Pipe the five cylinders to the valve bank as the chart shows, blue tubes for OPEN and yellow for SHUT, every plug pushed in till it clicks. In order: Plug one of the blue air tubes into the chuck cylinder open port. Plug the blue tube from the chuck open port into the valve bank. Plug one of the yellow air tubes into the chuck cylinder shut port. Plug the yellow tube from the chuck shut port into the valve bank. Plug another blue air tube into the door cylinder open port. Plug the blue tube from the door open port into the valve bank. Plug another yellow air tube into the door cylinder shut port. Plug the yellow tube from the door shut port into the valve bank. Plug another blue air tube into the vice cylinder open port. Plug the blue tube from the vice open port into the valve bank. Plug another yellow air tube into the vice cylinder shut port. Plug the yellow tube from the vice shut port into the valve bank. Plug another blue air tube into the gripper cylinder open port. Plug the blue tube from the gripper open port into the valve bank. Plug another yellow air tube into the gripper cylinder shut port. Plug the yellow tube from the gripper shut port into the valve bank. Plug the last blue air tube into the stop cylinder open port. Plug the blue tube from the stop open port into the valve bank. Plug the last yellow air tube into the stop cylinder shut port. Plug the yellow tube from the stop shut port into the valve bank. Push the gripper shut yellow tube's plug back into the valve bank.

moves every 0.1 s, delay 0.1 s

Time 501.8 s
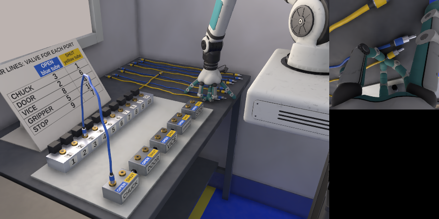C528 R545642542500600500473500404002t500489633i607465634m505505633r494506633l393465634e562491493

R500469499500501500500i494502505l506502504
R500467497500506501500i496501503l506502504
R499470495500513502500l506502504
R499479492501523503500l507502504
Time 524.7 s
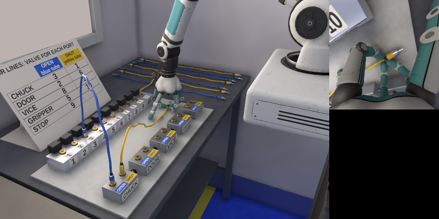C528 R501641519500600500595500469011t500487632i613463629m508511632r492511632l387463629e536491478

Rt500504501m498497501r503497501
Rt500504501m497497501r503497501
Rt500505500m497496500r503496500
Rt500500499m496495500r501499499
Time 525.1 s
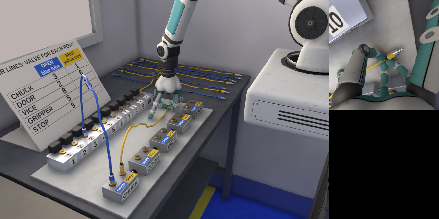C528 R501640519500600500595500469005t500490633i613463629m507509633r493509633l387463629e536491478

R501503499t500501499m498498500
Rt500505496i498501502m497497496r503496496l502501502
Rt500510494i494502505m496495495r505493495l506502505
Rt500512492m494493493r507491493
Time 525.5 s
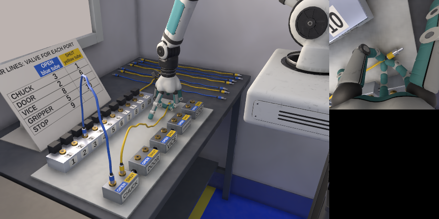C528 R501640519500600500595500469004t500490633i612463630m506507633r493509633l388464630e536491478

R501501499i494502505l506502505
R501495499i494502505l506502505
R501487499i494502505l506502505
R501476499t500508493i494502504r506492493l506502504
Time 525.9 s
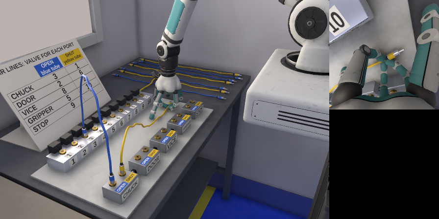C528 R501639518500600500595500469003t500492633i604466636m506507633r493509633l395466636e536490478

R501469499t500506496i494502504m496496496r505495496l506502504
R499464498500498500500t500505496i494502504m497496496r504495496l507502504
R496463494500495500500i493502504l507502504
R488467487500487500500i493502504m497496496l507502504
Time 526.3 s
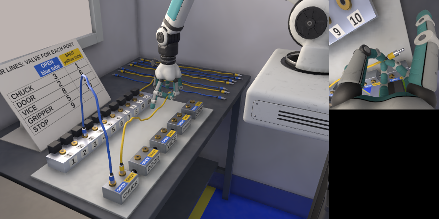C528 R500625518499600500596501472004t500491633i597468641m506508633r493509634l403469641e539481473

R480473479500479499500i495502503l506502503
R470479470500471499500i496502502l505502502
R463483463500464500500t500507494m496494495r505494495
R461485460500460500500t500508494m495493495
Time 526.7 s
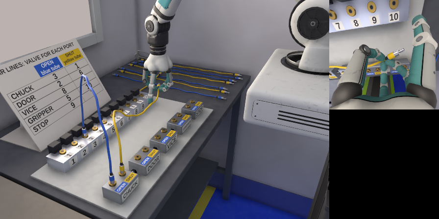C528 R489615507500600501600500508004t500491634i591471645m506509633r493508634l410471645e538473464

R461486460499460500500t500509493i499500500m495492494r506493494
R461490461498462500500t500510492m495492493r506492493
R461494462497465499500m494492492r507492492
R461503462495470496500
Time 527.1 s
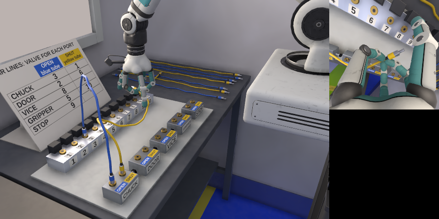C528 R472610489501600500577500563003t500491633i589471645m505508633r493508633l411471645e531472454

R462513464493476493500t500509493m495493494r506493494
R463522466491481489500t500506495i499500501m497495496r504495495l500500501
R467524469492485488500t500505496m497496497r504496496
R481516480495492493500
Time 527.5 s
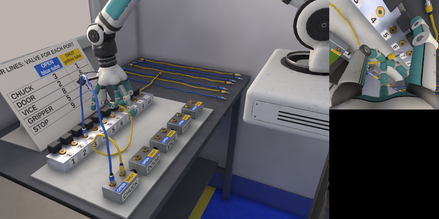C528 R455616473516598491550499586003t500491633i589471645m505508633r493508634l411471645e518485449

R495505493l501500500
R502499500499500501500t500506495i500499500m497495496r505495495
Rt500507494i500499500m496494495r505494494l500500499
R501499501500500500500t500508494r506493494
